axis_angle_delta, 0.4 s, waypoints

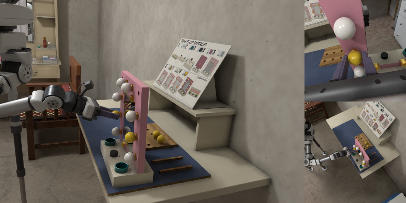R 749 -258 166, 86 38 -34, 41 -91 0, 32. Base. Camera 909 -1170 501, -2 96 -28, 100 4 7

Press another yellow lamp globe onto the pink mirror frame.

position: -0.3 -0.2 0.0; rotation: -0.20 0.01 -0.98 0.1; gripper: 2.4
base: 0.0 0.1 0.0
